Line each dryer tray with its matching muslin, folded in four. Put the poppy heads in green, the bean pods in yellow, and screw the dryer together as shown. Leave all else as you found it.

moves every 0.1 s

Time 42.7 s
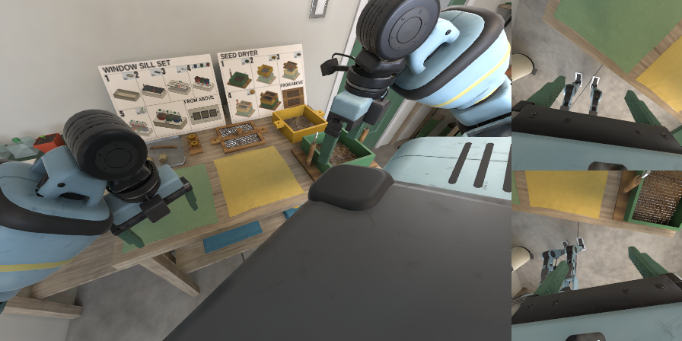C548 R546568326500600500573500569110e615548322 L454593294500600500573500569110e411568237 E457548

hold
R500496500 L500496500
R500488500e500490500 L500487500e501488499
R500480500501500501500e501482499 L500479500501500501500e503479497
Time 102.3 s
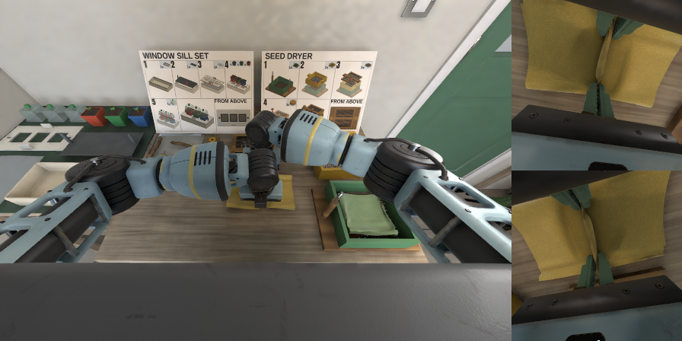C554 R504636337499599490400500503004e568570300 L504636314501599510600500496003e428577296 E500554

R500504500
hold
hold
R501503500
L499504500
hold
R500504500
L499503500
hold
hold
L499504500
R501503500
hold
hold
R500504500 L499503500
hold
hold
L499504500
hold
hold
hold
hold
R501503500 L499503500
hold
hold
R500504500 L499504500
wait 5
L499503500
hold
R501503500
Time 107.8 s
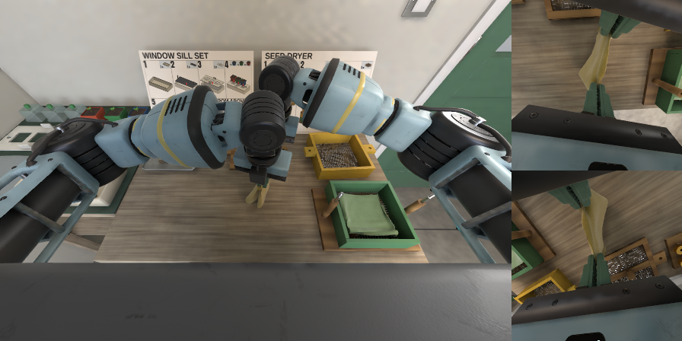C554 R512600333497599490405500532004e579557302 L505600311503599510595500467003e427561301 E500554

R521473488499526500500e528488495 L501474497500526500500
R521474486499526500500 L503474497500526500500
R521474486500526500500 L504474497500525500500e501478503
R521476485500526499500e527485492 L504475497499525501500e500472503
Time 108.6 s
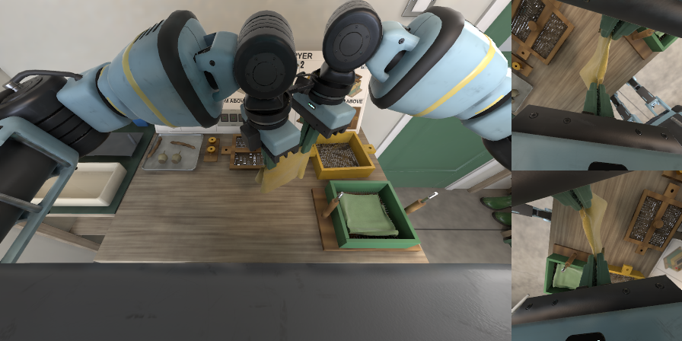C554 R528578320490599496455500589004e602544295 L508578310509599505545500411003e428543304 E500554

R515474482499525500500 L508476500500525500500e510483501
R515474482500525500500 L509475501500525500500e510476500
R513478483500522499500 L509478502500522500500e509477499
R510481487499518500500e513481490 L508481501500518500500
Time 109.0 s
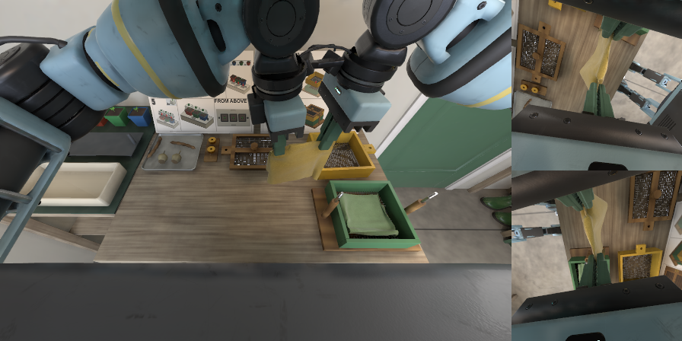C554 R534567313490599499488500599004e608538291 L512567310510599501512500401003e432535304 E500554

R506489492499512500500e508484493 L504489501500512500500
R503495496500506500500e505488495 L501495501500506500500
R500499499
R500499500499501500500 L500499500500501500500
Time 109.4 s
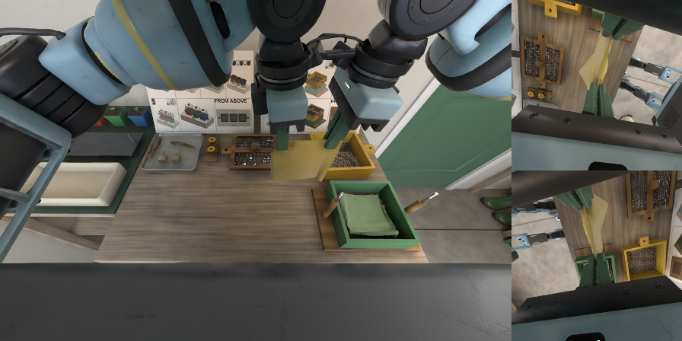C554 R535565311489599500496500600004e611533288 L513565310510599500504500400003e434533303 E500554

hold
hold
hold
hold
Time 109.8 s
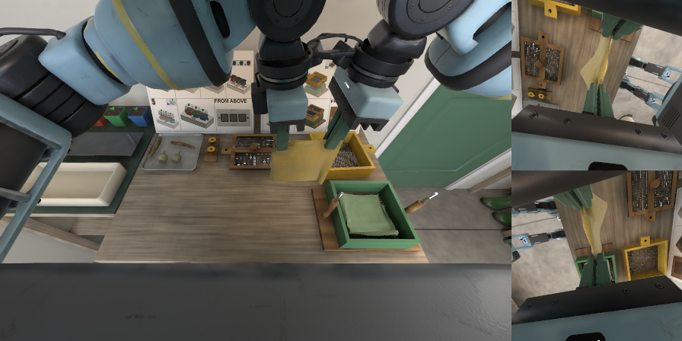C554 R535565311490599499497501600004e611533289 L513565310510599500504500400003e434533303 E500554

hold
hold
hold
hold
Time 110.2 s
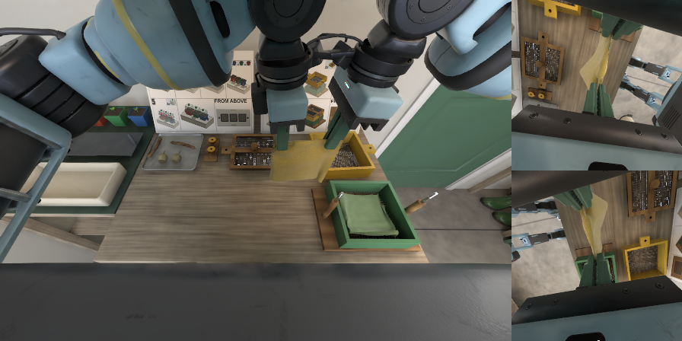C554 R535565311490599499497501600004e611533289 L513565310510599500504500400003e434533303 E500554

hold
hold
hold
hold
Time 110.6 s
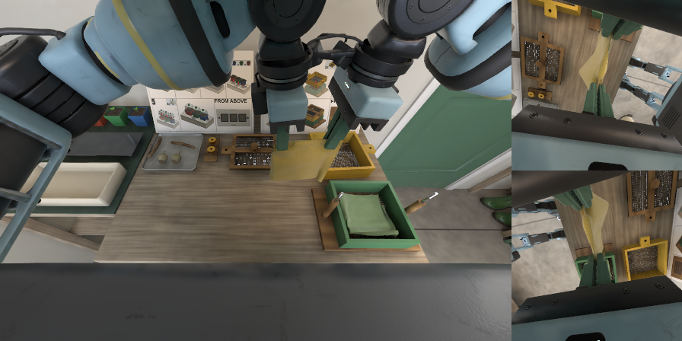C554 R535565311490599499497501600004e611533289 L513565310510599500504500400003e434533303 E500554

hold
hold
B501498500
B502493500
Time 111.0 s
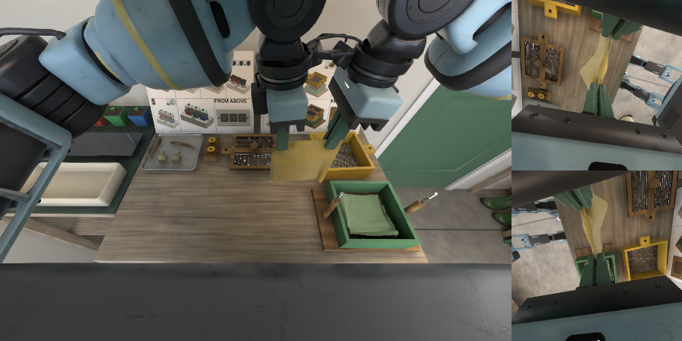C554 R536565311490599499497501600004e611533289 L513565310510599500504500400003e434533303 E500554

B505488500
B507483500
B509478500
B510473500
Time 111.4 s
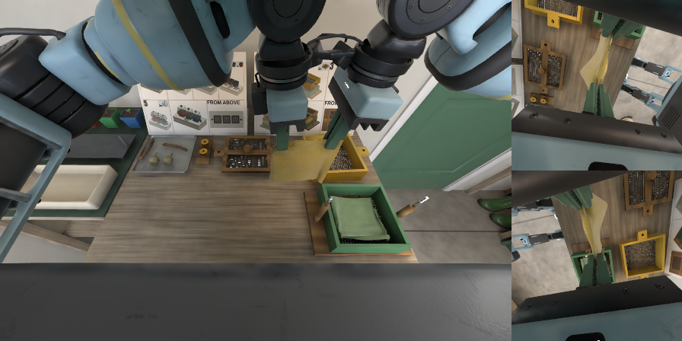C554 R536565311490599499497501600004e610533288 L513565310510599500504500400003e433533303 E500554

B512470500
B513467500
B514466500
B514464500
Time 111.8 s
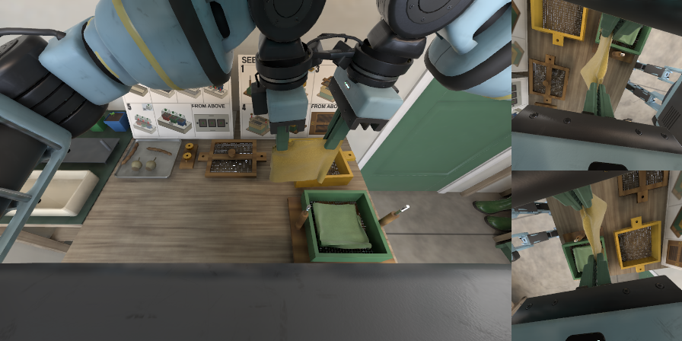C554 R535565311490599499497501600004e609533288 L513565310510599500504500400003e432533303 E500554

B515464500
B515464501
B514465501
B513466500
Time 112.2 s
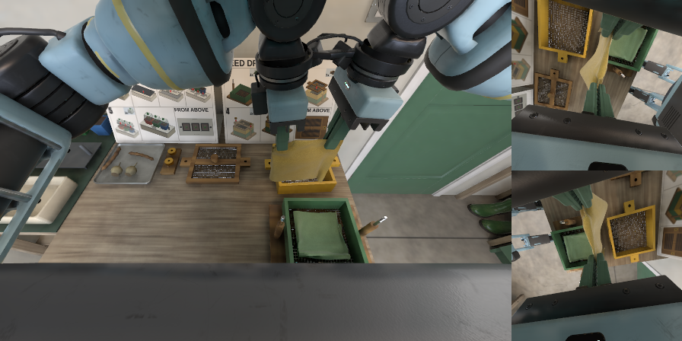C554 R536565311490599499497501600004e609533288 L513565310510599500504500400003e432533302 E500554

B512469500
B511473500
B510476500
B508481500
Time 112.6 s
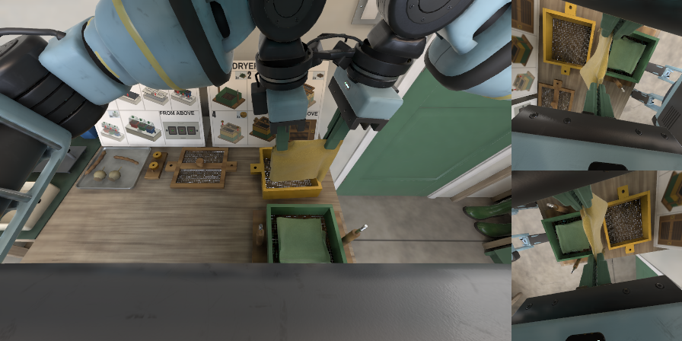C554 R535565311489599499497501600004e610533288 L513565310510599500504500400003e433533303 E500554

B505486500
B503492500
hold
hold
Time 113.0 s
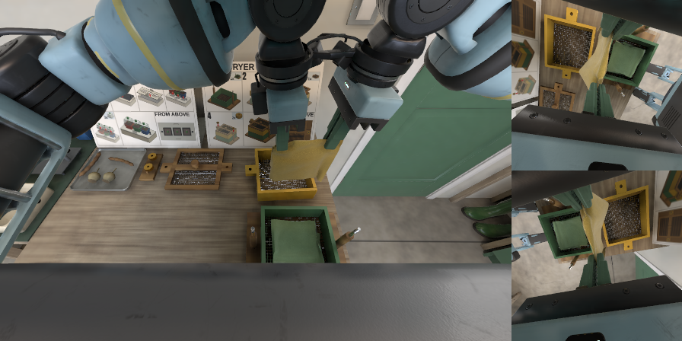C554 R535565311489599499497501600004e611533289 L513565310510599500504500400003e434533303 E500554

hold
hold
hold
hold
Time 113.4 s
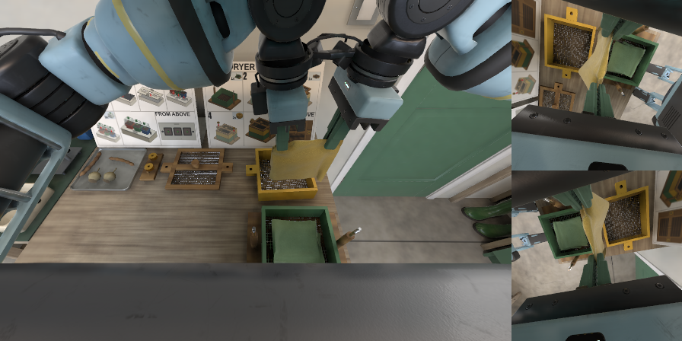C554 R535565311490599499497501600004e611533289 L513565310510599500504500400003e434533303 E500554

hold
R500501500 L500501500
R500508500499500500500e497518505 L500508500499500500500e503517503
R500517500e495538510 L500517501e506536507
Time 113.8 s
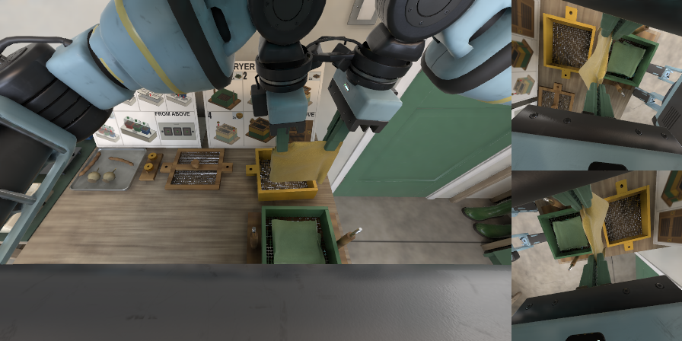C554 R535566310490599498496502600004e611534289 L513566310510599499504499400003e434534303 E500554

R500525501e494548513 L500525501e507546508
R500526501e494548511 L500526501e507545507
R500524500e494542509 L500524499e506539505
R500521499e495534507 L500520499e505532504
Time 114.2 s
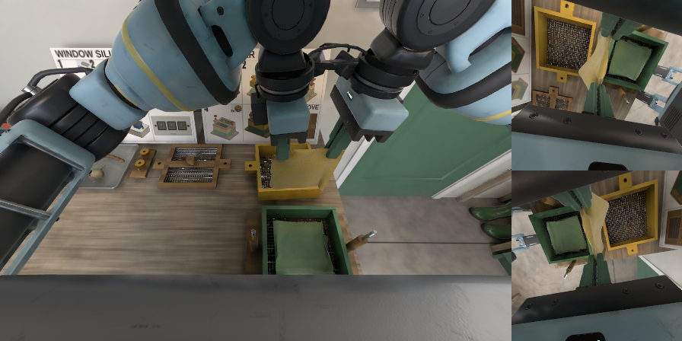C554 R535566306489599498497501600004e608543288 L513566305510599499504499400003e437542301 E500554

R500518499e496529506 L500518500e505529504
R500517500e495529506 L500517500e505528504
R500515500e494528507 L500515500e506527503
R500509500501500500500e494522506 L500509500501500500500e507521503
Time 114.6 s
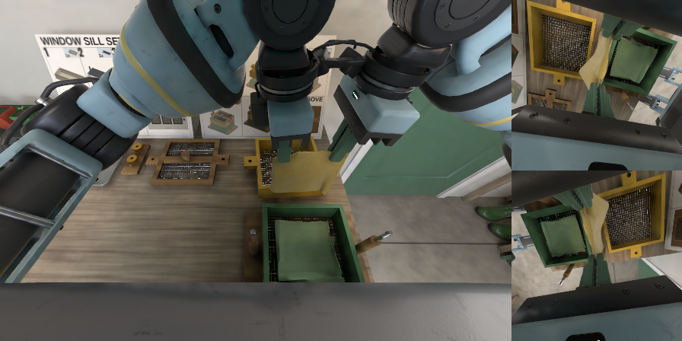C554 R535563303489599498496501600004e606547288 L513564302510599499504499400003e439545300 E500554

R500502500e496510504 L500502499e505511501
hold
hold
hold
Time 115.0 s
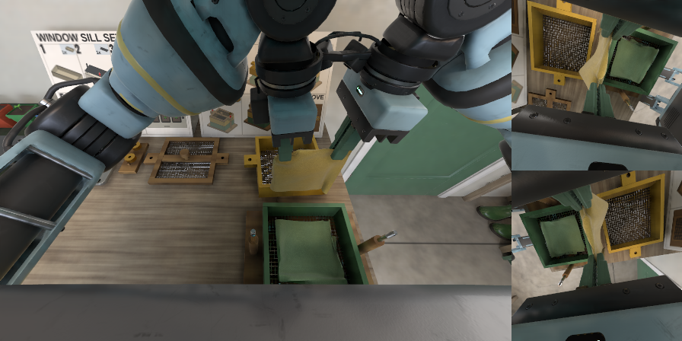C554 R535562302489599499497500600004e605548289 L513562301510599500504500400003e441546300 E500554

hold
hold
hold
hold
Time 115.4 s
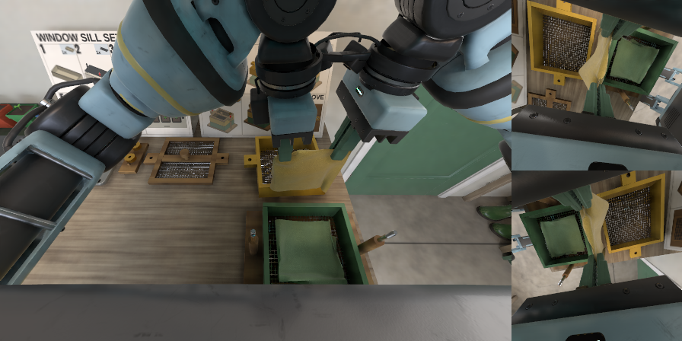C554 R535562302489599499496500600004e605548288 L513562301510599500504500400003e441546300 E500554

R500500500
hold
hold
hold
hold
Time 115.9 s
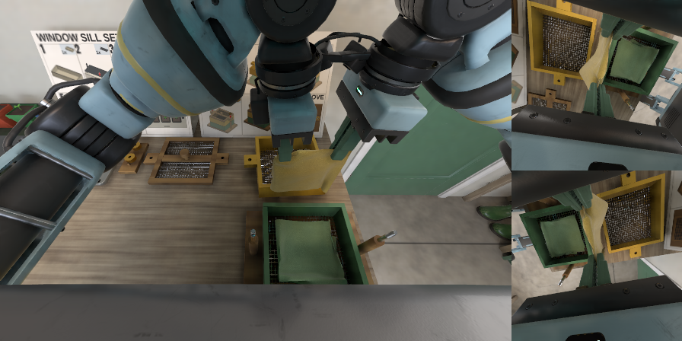C554 R535562302489599499497501600004e605548288 L513562301510599500504500400003e440546300 E500554

hold
hold
R500515502500499500500e507500495 L500515502e492499501
R500529505500498500500e514499491 L500529503501499500500e485497501
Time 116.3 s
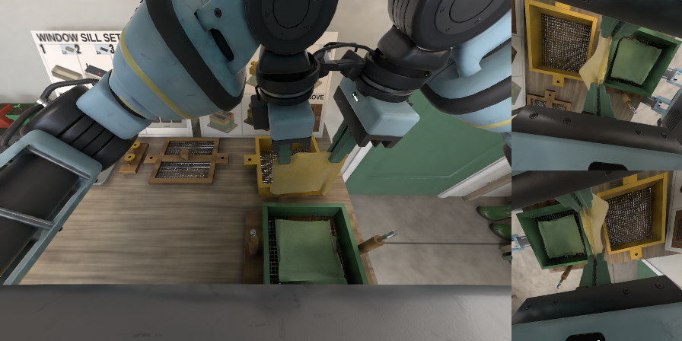C554 R535566303490599499496501600004e606548288 L513567302510599500504500400003e439546300 E500554

R500534509501499500500e515496491 L500533507502498500500e483494500
R499531511503500500500e512495492 L500531511502499500500e485493500
R499529513504500500500e508502495 L498529514503500500500e489500499
R500527515504500501500 L497526517503501500500e491509499
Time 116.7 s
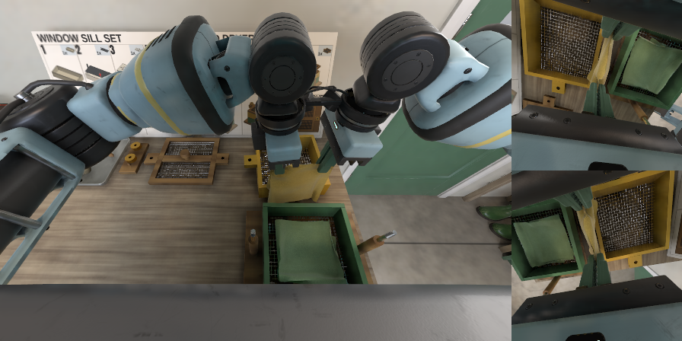C554 R535580308490599503495496600004e611547285 L513580307510599504506504400003e433545300 E500554

R500525519504500501500 L498524520504501500500e494511499
R500521523505500500500 L498521524505500500500e496508499
R499517526505500500500 L498519526506500500500e497507499
R498516527505500500500 L499518526506500500500e500505500
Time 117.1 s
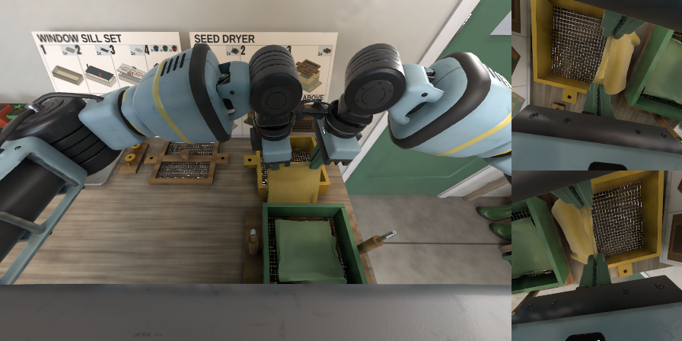C554 R535589318489599509495490599004e611552285 L512589317510599511505511401003e432549299 E500554

R499516527506500500500 L499518526505500501500
R500516527506500500500 L499516527506500501500
R499515527506500501500 L499516527506500500500
R498516527506500501500 L499517526506500500500e503510499
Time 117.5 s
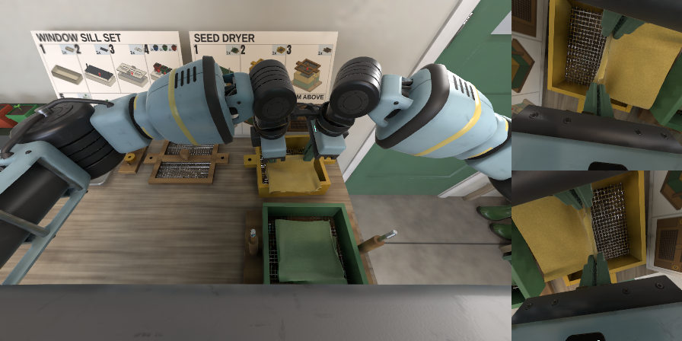C554 R534595330488598518495482598004e608555286 L511596329509598519505519402003e432551299 E500554

R498515526506500500500 L499516525506500500500e502512498
R499514524505501500500e493510502 L500514523505500500500
R499512520504501500500 L499512520504500500500
R499511518503500500500 L499511518503500500500
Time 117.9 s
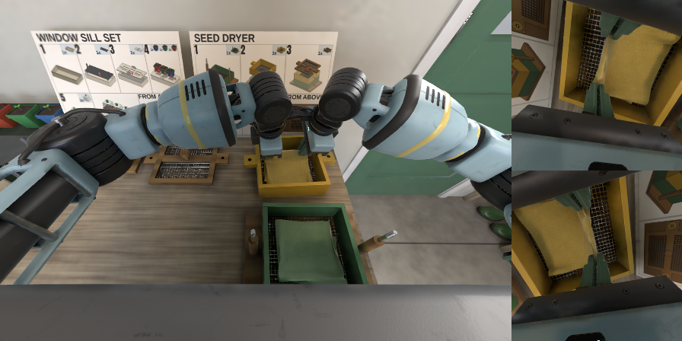C554 R533601340488596524495476597004e605559286 L511602338509596525505525403003e433555299 E500554

R499510516502500500500 L499510516502500500500
R500511514502500500500 L499511514502500500500
R500513510 L499513510
R500514506501500500516 L499513506501500500517
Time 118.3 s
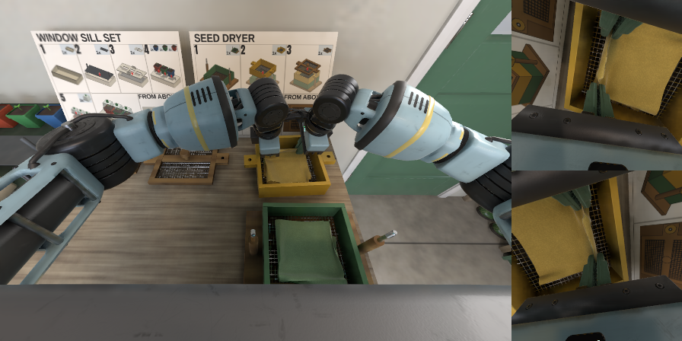C554 R533607345488596526495474596004e603561287 L511607343509596527505527404006e435557298 E500554

R500510502 L499509503
hold
hold
hold
hold
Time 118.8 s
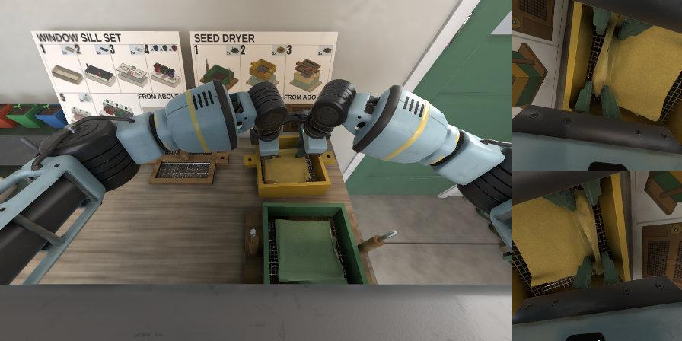C554 R533608345488596526495473596020e603562287 L511609344509596528505527404020e435558298 E500554

R500490497 L500491497
R500479494 L499480495
R500471495 L499471496
R500468498 L499468497500500500524
